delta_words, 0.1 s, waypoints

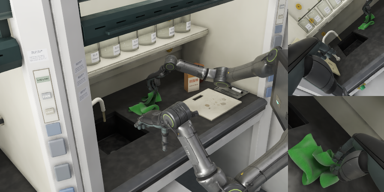R 14 1011 1923, 0 100 1, -85 -1 53, 0, tips 19 49 146, 25 67 149, 5 68 148, -15 64 145, -33 66 130. L 7 773 1096, -14 97 20, 50 25 -83, 114, tips 18 13 147, 25 -124 148, 5 -125 149, -15 -125 145, -33 -123 122. Camera 1117, -2 47 88, 100 5 0

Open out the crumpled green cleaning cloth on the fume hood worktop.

R right 5 up 35 near 19 ccw 9 open 1t500504499i499495499m500500500r500500500l500500500 Li500500500
